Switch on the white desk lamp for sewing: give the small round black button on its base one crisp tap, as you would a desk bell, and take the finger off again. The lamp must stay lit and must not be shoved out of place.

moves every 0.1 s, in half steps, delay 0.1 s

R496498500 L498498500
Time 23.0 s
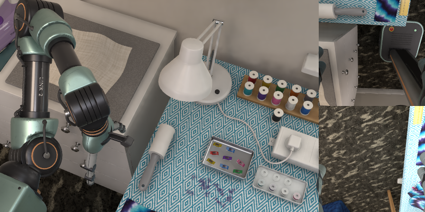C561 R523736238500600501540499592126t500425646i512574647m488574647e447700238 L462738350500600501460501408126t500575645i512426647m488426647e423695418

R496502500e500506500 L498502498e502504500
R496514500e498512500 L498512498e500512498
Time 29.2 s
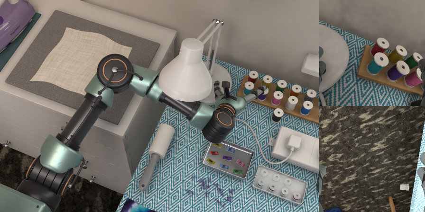C561 R523769238500600500540499592126t500425646i512574647m488574647e447734238 L557793429538545581591467475126t500575645i512426647m488426647e463745412

L496474500500500500500
L489444483502502502500
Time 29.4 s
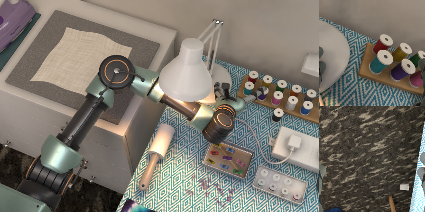C561 R523769238500600500540499592126t500425646i512574647m488574647e447734238 L557792429538545581591467475126t500575645i512426647m488426647e463745412

L473450456506506504500
L457468427505510508500
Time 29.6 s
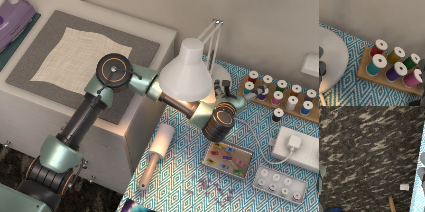C561 R523769238500600500540499592126t500425646i512574647m488574647e447734238 L555786425539544581591469473126t500575645i512426647m488426647e462744413

L448484412505512512500
L442488408505516518500
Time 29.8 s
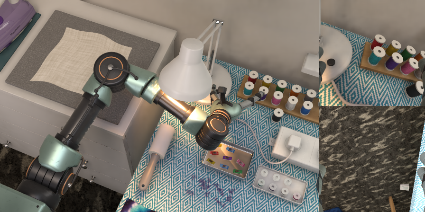C561 R523769238500600500540500592126t500425646i512574647m488574647e448734238 L550784416541545580591473468126t500575645i512426647m488426647e461743413

L438488410502522524500
L450488433501518522500
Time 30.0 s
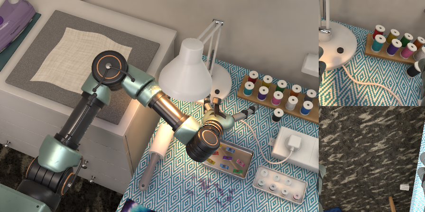C561 R523770238500600500540499592126t500425646i512574647m488574647e448734238 L545784408543546578590479463126t500575645i512426647m488426647e461741412

L474494470499508512500
L492496493
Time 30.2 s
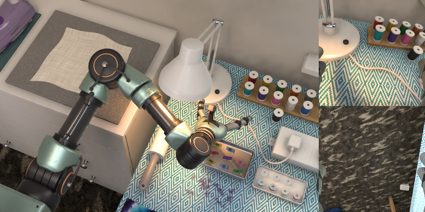C561 R523769238500600500540499592126t500425646i512574647m488574647e448734238 L541783402544549575589486457126t500575645i512426647m488426647e459738412

hold
hold
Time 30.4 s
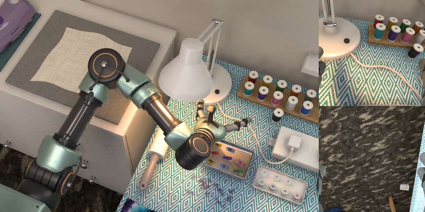C561 R523770238500600500540499592126t500425646i512574647m488574647e448734238 L541783402544550575589486457126t500575645i512426647m488426647e459738412

hold
hold
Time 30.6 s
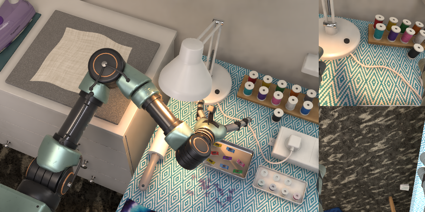C561 R523769238500600500540499592126t500425646i512574647m488574647e448734238 L541783402543550575589486458126t500575645i512426647m488426647e459738412

L496498500
hold
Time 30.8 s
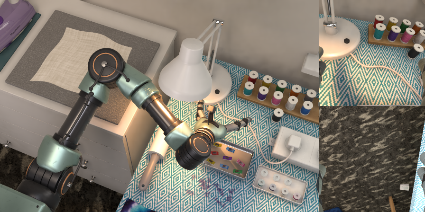C561 R523769238500600500540499592126t500425646i512574647m488574647e448734238 L541783402543550575589486458126t500575645i512426647m488426647e459738412

hold
hold
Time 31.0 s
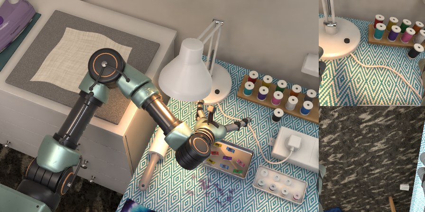C561 R523769238500600500540499592126t500425646i512574647m488574647e448734238 L541783402543550575589486458126t500575645i512426647m488426647e459738412

hold
hold
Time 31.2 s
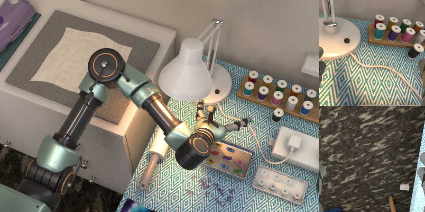C561 R523769238500600500540499592126t500425646i512574647m488574647e448734238 L541783402543550575589486458126t500575645i512426647m488426647e459738412

done
